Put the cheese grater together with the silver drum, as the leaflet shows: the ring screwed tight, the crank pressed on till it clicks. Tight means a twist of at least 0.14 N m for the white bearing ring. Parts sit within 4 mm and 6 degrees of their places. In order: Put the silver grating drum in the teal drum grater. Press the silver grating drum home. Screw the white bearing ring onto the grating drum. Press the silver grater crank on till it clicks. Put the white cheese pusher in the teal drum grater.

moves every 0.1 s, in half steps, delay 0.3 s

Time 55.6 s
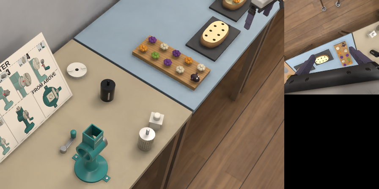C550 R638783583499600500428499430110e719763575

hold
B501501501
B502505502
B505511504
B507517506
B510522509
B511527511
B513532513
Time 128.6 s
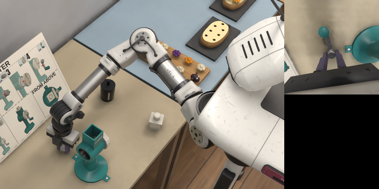C550 R468879491501600499588499453025e533778537

R500488500
R500490500
hold
hold
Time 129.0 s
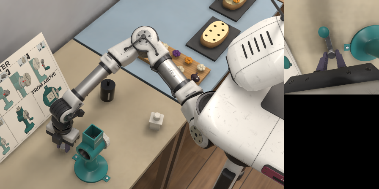C550 R468876491500600499588499453025e533776537

hold
R502486500
R502472502
R501454506
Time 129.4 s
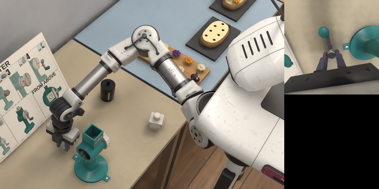C550 R468874491500600499588499453025e534775537

R502442510
R505436513
R511434516
R514436520
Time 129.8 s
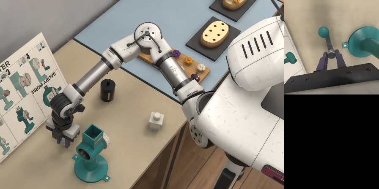C550 R468868492500600499588499453025e535772537

R519438525e542484518
R523442526496500501500e552502528
R527446525491500506500e563506532
R529454523484502511500
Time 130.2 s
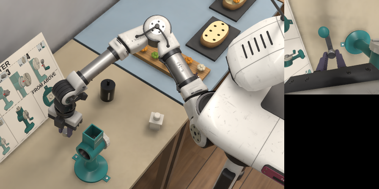C550 R470855495500600500588500453025e541764539

R531462520476502515500
R532470518471502518500
R534474518469502518500
R536478515469502518500
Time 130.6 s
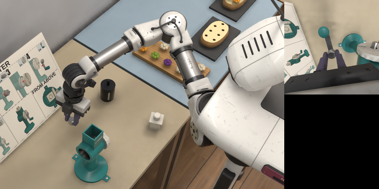C550 R476844500495600492588501452025e554764545

R536482515469502518500e600540521
R537486513471502520500e594544514
R538490509471502518500e592554511
R540494504469502518500
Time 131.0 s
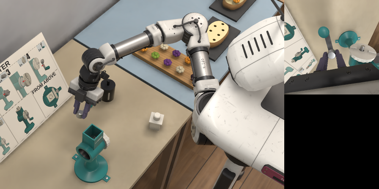C550 R483839504482594471587501451025e574771552

R537498503469502518500
R539502501471502520500
R538504497471502520500
R538506495469502518500
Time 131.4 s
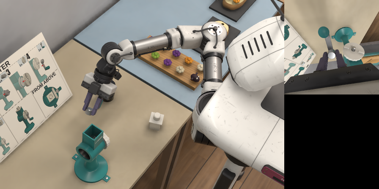C550 R491837506470583452586502449025e593782555

R535508493469502518500
R533510490471502518500
R529510484471502518500
R527510482471502518500
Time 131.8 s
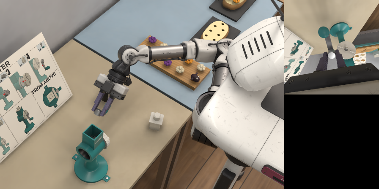C550 R498838505459566437585502448025e610798553

R525510483471502520500
R522510479471502520500e536594446
R518510478469500518500
R514510477469500518500
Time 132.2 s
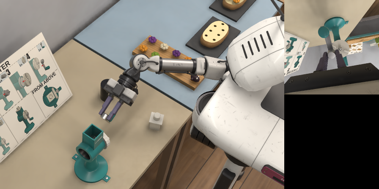C550 R504840502451546426584502446025e622816546

R510508480471502518500
R506506478471502518500
R502506479473502518500
R498506480478502514500
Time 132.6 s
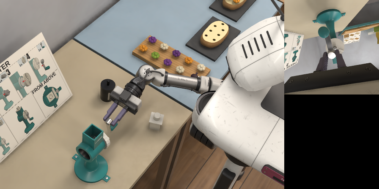C550 R508842498446522419583501445025e629835535

R495504485485500509500
R496502491
R499502496498500502500
hold
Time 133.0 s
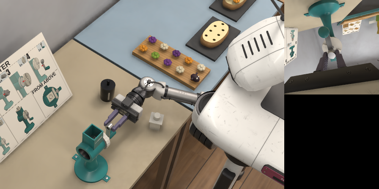C550 R508843494443502418582500443025e630847525

hold
hold
R498500498
R495500495
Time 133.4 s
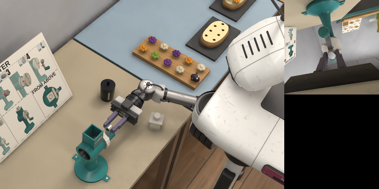C550 R508843493443499418582500443025e630850523

R492500489e494506499
R491500487e494506499
R489500486e494504501
R491502487e494502503
R494502489e496504501
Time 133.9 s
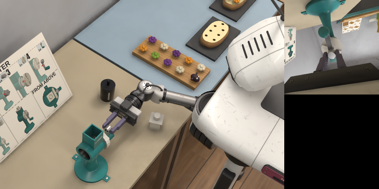C550 R507844491443499418582500443025e629850523

R494502491e498502500
Re498500500
hold
hold
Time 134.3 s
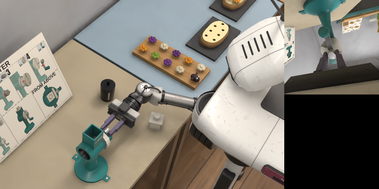C550 R505844489443499418582500443025e628851524

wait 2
R500500500500500498490
R500498498
hold
R497500496
R497500496
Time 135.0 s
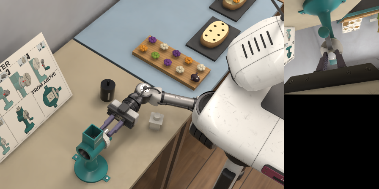C550 R505844489443499418582500443025e628851524

R497500494
R497498494
R495500495
R495500495
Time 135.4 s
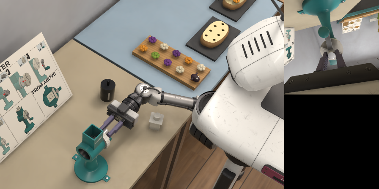C550 R504844488443500418582500443025e627850524

R495500495
R497500494
R497500494
R497500494
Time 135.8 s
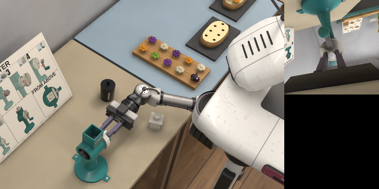C550 R504844487443500418582500443025e627851524

R497500494
R497500494
R495500495
hold
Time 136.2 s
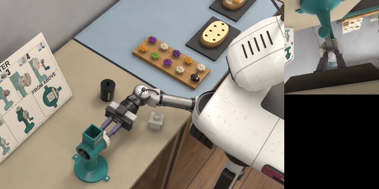C550 R503844486443500418582500443025e626851525

hold
hold
hold
hold
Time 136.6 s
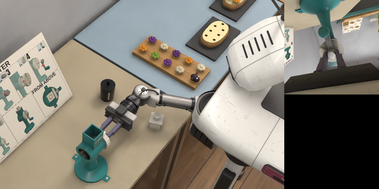C550 R503844486443500418582500443025e626851525

R495500495
R495500493e497508496
hold
R494500491
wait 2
R495500493
R497500494
R498500498
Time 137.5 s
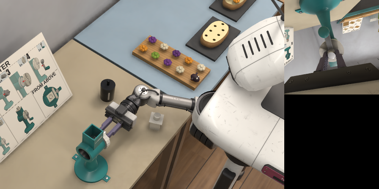C550 R503844486443500418582500443025e626851524

R500500500
hold
R502500502
hold
R503500504
hold
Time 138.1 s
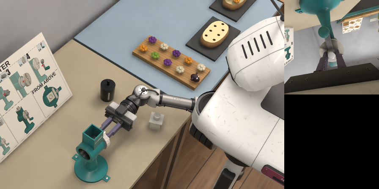C550 R503844486443500418582500443025e626851524

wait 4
R502498502
R505498503
hold
R505500505
hold
